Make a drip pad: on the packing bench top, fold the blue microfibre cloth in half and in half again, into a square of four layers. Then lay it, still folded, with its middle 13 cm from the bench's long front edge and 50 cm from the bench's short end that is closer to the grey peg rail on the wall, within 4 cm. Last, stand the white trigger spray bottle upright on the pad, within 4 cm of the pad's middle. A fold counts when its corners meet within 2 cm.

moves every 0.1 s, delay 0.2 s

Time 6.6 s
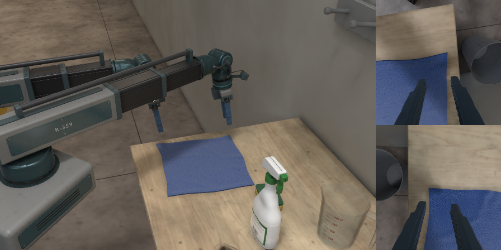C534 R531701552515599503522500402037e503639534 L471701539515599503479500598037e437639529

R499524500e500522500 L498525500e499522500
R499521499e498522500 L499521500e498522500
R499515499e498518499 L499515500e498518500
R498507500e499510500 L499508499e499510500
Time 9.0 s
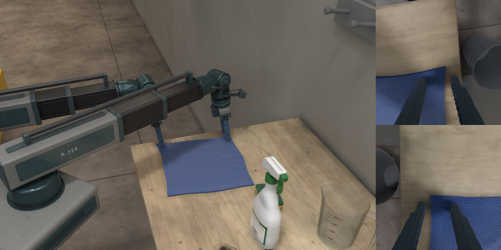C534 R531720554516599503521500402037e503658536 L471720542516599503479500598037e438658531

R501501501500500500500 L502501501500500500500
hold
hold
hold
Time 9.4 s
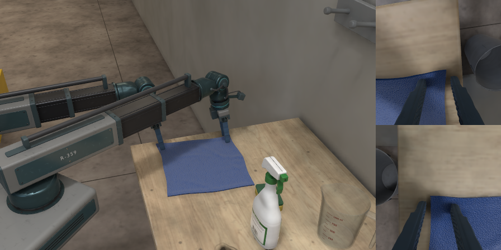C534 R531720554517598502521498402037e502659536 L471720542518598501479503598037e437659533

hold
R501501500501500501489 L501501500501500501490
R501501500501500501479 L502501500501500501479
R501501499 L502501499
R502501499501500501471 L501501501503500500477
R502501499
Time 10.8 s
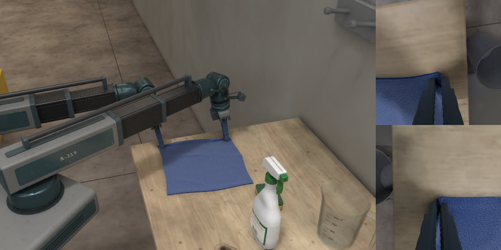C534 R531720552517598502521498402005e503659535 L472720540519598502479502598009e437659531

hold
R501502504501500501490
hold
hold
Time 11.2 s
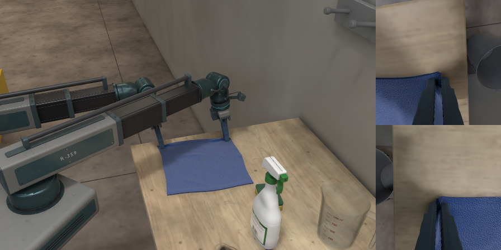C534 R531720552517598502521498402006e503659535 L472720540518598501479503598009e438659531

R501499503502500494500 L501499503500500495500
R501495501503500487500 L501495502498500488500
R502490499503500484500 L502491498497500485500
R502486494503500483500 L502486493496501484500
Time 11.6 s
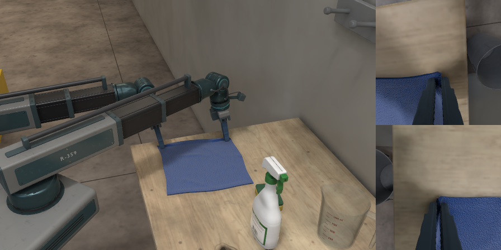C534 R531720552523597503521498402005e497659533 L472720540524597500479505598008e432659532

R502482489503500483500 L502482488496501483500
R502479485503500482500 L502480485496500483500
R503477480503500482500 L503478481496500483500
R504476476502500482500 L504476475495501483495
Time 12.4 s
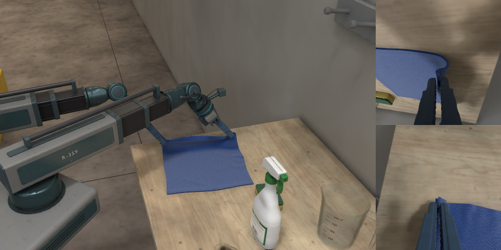C534 R536705537567574510520496402005e475659512 L476705524567574488488526596006e411659521

R511498452500500500500 L510498450497501500500
R511507454499500505500 L509507452498501506500
R509515460499501511500 L508516458500502511500
R507520468498501515500 L506521466501502515500
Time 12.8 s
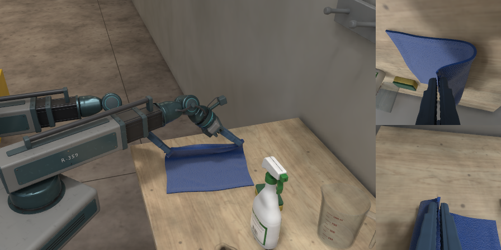C534 R541703517571569512520496402005e477659494 L481703503570569485491530595004e414659506

R505521477498500517500 L504522476502501517500
R502520485498500517500 L502519484502501517500
R500517492498500516500 L500516491502501515500
R500513496498500514500 L500512496503501512500
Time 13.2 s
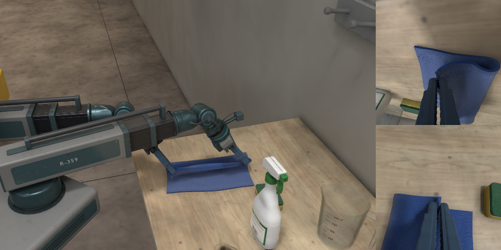C534 R545712504554584509520498402005e490659487 L485712490553584485486526596004e428659496

R500507498498500509500 L499506498502500507500
R499501499 L498501499501500503500
hold
hold
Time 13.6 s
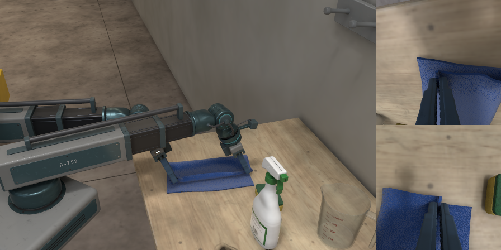C534 R545717502539592506521498402005e498659488 L485716488540591487483521596004e435659494

hold
hold
R499498500501501500519 L499498500500500500520
hold
hold
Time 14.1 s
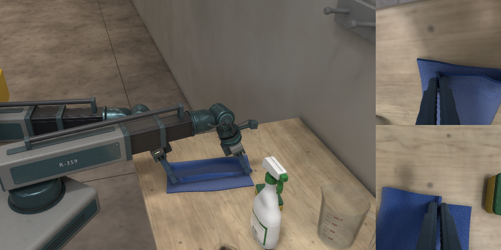C534 R545717502539592506521498402005e498659488 L485716488539591487483521596004e435659494

hold
hold
hold
hold
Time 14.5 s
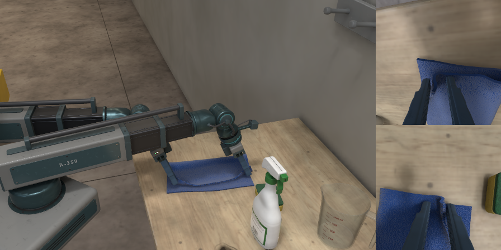C534 R545717502539592507520499402024e498659488 L485716488539591488483521596024e435659494

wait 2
R499497500 L499498500
R499493500e500495500 L499493500e501495500
R499485500e500487500 L499485500e500487500
R498478500e499481500 L499478500e500481501
R498476500e499478500 L499476500e500478500
R499479500e500481500 L499480500e500481500
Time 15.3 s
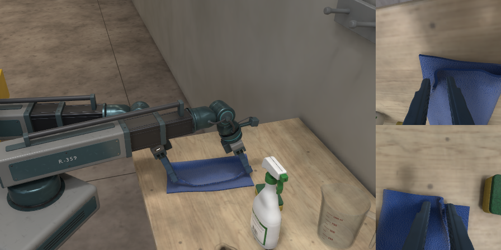C534 R545712502539592507520499402024e498654488 L485711488539591487483521596024e435654495

R499487500e500489500 L499487500e500489500
hold
hold
hold
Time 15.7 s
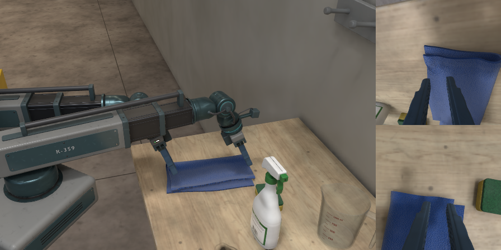C534 R545706502539592507520499402024e498648488 L485706488539591488483521596024e436648495

hold
R499499499502505502500 L498500499502506500500
R500501499505511504503 L499501498504512501503
R500501499507514505500 L500501498505514501500
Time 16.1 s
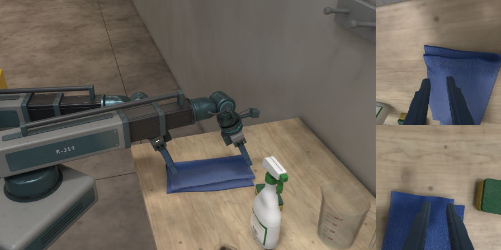C534 R545707502538592507517500402024e498649488 L485706488539591487486519597024e436649495

R499501499508515505504 L500501498505515501504
R499501498507515506500 L499501499505516501500
R499502498507516506506 L499501499505517501500
R500501499506516506500 L499501498505517501500
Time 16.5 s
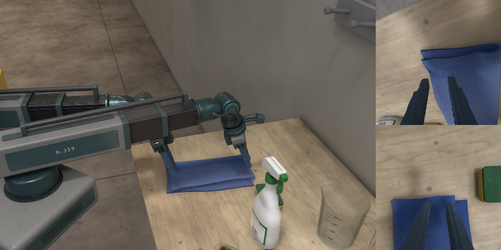C534 R545708502532594509495511401028e502649486 L485707487534593486509512599028e439649495

R499501499506516507500 L499501498504516501503
R499501499506516506500 L500500498504516501500
R499500499505516506500 L500501498504517501500
R500500498505516507500 L499500498504517501500
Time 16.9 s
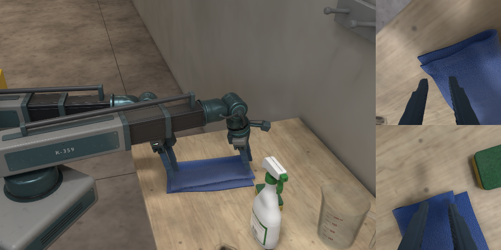C534 R546709501525596511469518407030e507649485 L485708486528595484534506594031e443649495

R500500498505517507504 L499500498503517501503
R499500499505517507500 L500500498503517501500
R499499499504516507505 L499500499503517501500
R500499499504516507500 L499500498503517500500
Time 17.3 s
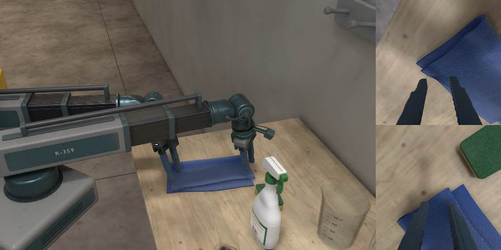C534 R546710501517598512444520419030e512649484 L486709486522596482557502582034e447649496

R500499499504517507504 L499499498502517500500
R499499498503517507500 L500499498502517500500
R499499498502516507500 L500499499502517501504
R499498498502516507500 L499499498502517501500
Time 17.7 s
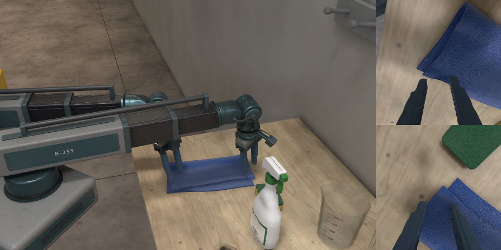C534 R546711500510599514424516437036e516649483 L486709485517597481576499565034e450649496

R500498499502517507503 L499499498501517500505
R499498499502517507500 L499499498501517500500
R499498499502516507500 L499499498501516500506
R499498498501515507500 L500499498500515500500
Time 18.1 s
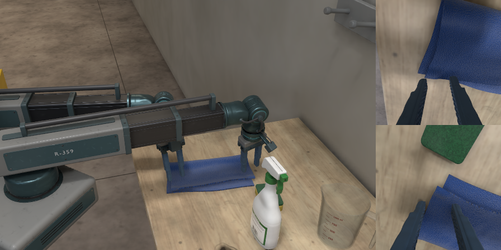C534 R546711500502599515409509459039e521648482 L486710484511597479591499542039e454648496

R500498498501513506500 L500498498500514500500
R499498499501507503500 L499498499500509500500
R499498500500502501500
hold
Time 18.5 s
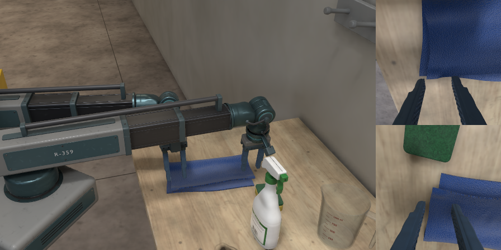C534 R547711499497599517403501476039e524648481 L487710483506597477597499524040e458648497

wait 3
R498498500
hold
R498498499
hold
hold
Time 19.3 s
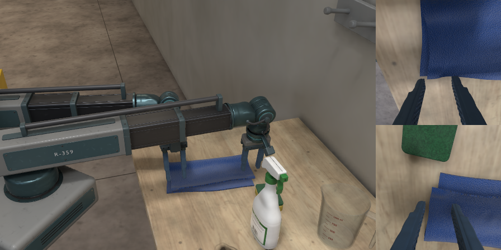C534 R546711499497599516403501476039e524649481 L486710484506597477597499524040e457649497

hold
R498498501 L497498499
R498498502 L496498498
hold
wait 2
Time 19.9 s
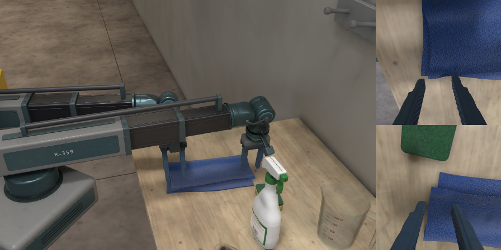C534 R546711500497599516403501476039e524649482 L486710483506597477597499524040e457649496

hold
L499499500
R499503500e500505499 L499504500e499505500
R499511500e500513499 L498512500e499513500
R499517500e500519499 L498518500e499519500
R499518500e500520499 L499518500e499520500
R499513500e500515499 L499513500e500515500
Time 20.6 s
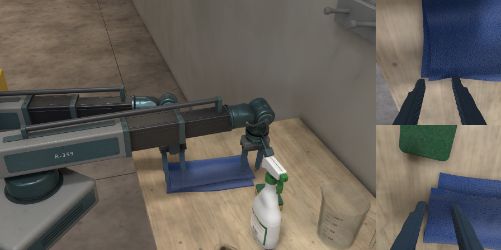C534 R546714500497599517403501476039e524653482 L486713483506597478597499524040e457653496

hold
hold
hold
hold
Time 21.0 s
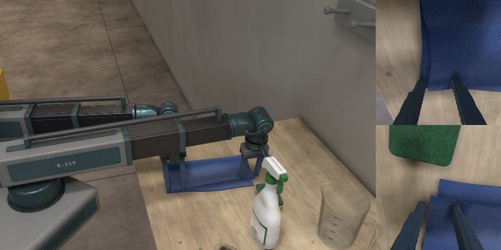C534 R546719500496599517403500476039e525657482 L485718483506597477597499524040e457657496

R499498500501500499500
R499497500504500500500 L499499500501500500500
R499496500506500501490 L499500500502500500490
R498496500 L500500500502500500490
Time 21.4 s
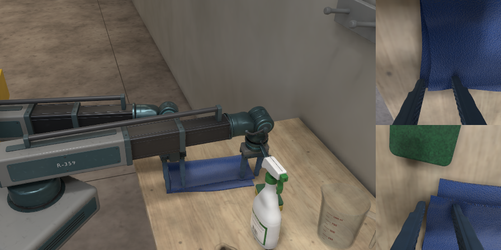C534 R546719500497598518403501476039e525657480 L486718483506597478597499524040e457657496

R496497499502500500478 L501499500501500500490
R495498499 L502498500
R495498499500500500490 L503498500500500500490
R495498499500500500491 L503498501500500500490
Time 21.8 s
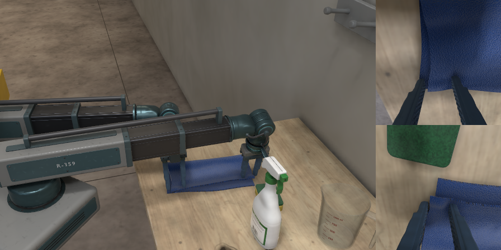C534 R545718500495597523403501477018e524657478 L486719483506598480597499524030e458657495

R495498499500500500493 L503498501500500500490
R495498499 L503498501500500500490
R496498499 L502498501500500500492
R497498499 L501498500500500500495
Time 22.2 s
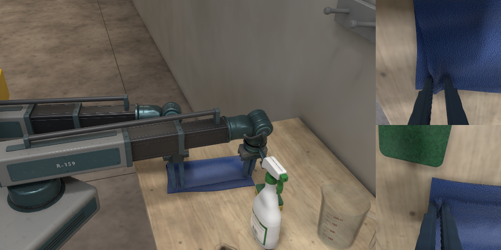C534 R544718499495597523403501477006e522657478 L488719484506598480597499524010e460657496

hold
R499498500500500500490
hold
hold
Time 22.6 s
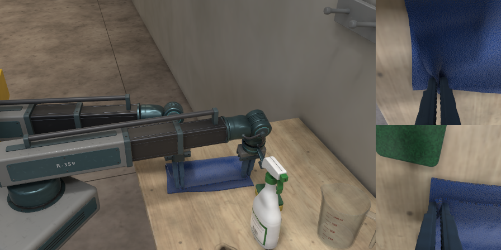C534 R543718499495597523403501477004e522657478 L489719484506598480597499524005e460657496

L499499500500500500490
R499497500502500497500 L498497500497500499500
R499495501506501492500 L498494501492500498500
R498492502509502488500 L498491502489500497500
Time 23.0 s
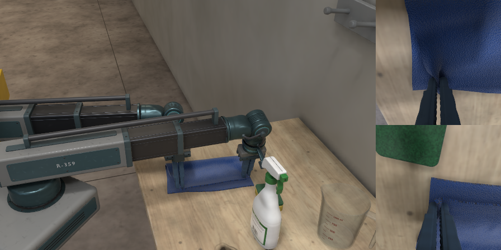C534 R543718499495597523403501477004e521657477 L489719484506598479597499524004e460657497

R498488503511502486500 L498489503487500497500
R498485503512502485500 L498487505486500497500
R497483504512502485500 L497484506485500497500
R496481506512503486500 L496482509484501496500
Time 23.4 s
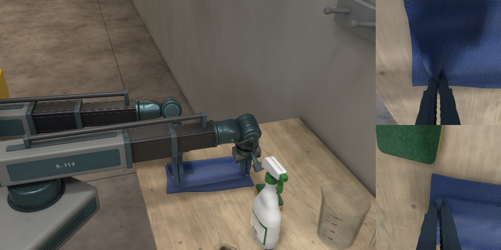C534 R543715500513592537404521481004e509657470 L489715485510592463597499524004e457657507

R495478508512504486500 L495479513484502495500
R496481504510503490500 L495482510487502496500
R497489493506502497500 L496490500
R499501486501500504500 L499502491503501500500
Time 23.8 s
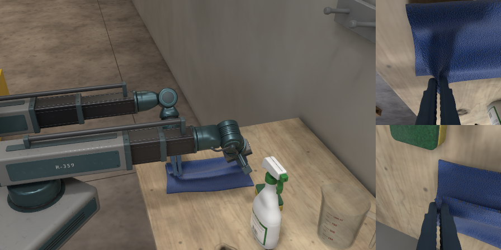C534 R541708503532580551410542491004e496657464 L487708490515580442597498522004e453657521

R500511484495498511500 L501511487510501502500
R501515487492498515500 L501515487513501503500
R501515491491498515500 L500514491514500503500
R499512494491497515500 L499511495513500502500
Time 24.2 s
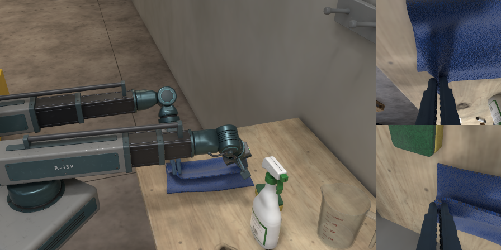C534 R542710497524583550406533489004e504657462 L487710486512584447598498521004e455657513

R499510496491497515500 L499509497511500502500
R499506497493498511500 L500506498508500502500
L499502499504500501500
hold
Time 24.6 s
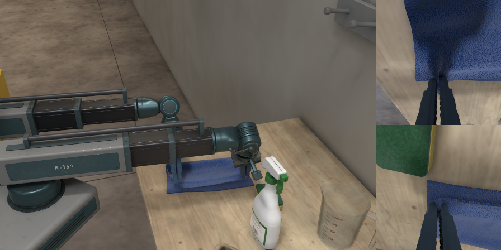C534 R542715495503592539402511483004e516657466 L488716484509592463598499520004e457657504

hold
hold
hold
hold
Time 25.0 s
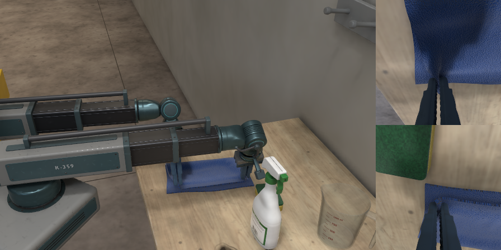C534 R542716495501593537402508482004e516657466 L488716484508593465598499520004e457657503

R499498501
hold
hold
hold
R499498500500500500520 L499498499500500500520
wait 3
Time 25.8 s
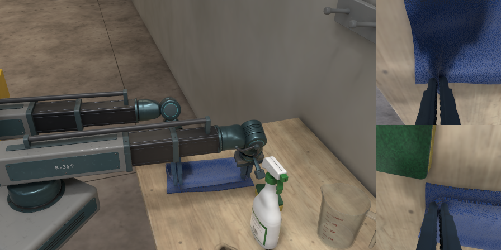C534 R542716495501593537402509483004e516657466 L488716483508593465598499520004e457657503

hold
hold
hold
hold
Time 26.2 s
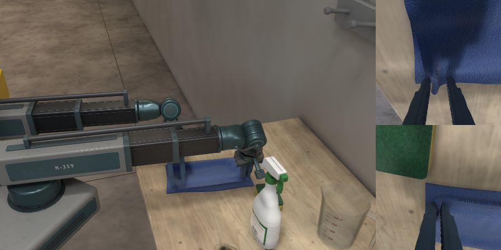C534 R542716495501593537402509483021e517657466 L488716483508593465598499520024e457657503

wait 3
L499498500
R499493499e502495500 L499494500e501495499
R499485499e502487500 L499486500e501487499
R499478500e502481500 L499479500e500481500
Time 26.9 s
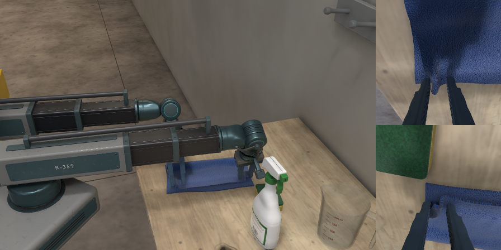C534 R542715495501593537402508482024e517657466 L488715483508593465598499520024e458657503

R499476500e502479500 L499476500e500479500
R499479500e502481501 L499480500e500481499
R499487500e502489501 L499488500e500489499
hold
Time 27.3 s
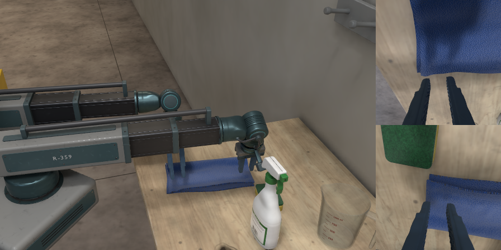C534 R542707495501593537402508482024e517648466 L488707484508593465598499520024e458648503

hold
hold
hold
R481502496494501500503 L496499506501501500503
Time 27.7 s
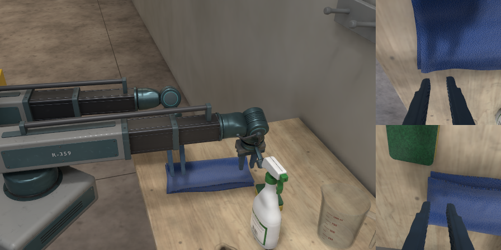C534 R542706495501593537402508482024e517647466 L488706484508593465598499520024e458647503

R464506493488501499505 L494499513501502500504
R455506492486502498500 L493499516501502500500
R454504491486502498500 L493499517501501500506
R452503490485502498500 L493499517501501500500
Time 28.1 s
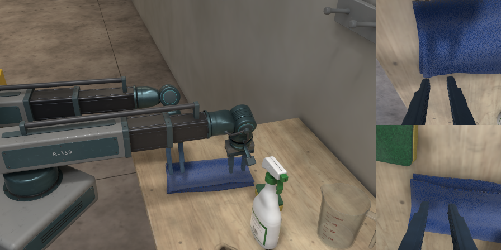C534 R530708492503597524402507483029e504647471 L486706488507594466598499518028e457647507

R452502490484502499505 L493499517502502500500
R451500490484502500500 L493500518502502500500
R451498490484503500500 L493500518501502500505
R451496490484503500500 L493500518501502500500
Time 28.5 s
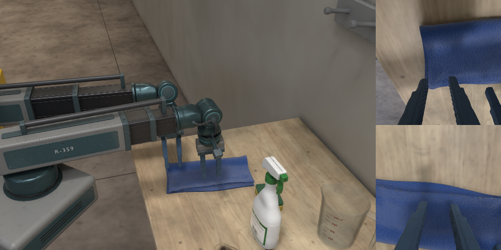C534 R509710488506600500401506485034e482647478 L483707496506594468599499516031e455647512

R452494490484502501504 L493500518502502500500
R455492491485502502500 L493499516
R460492492488502502500 L494499514501502500500
R475494495493501501500 L496499509
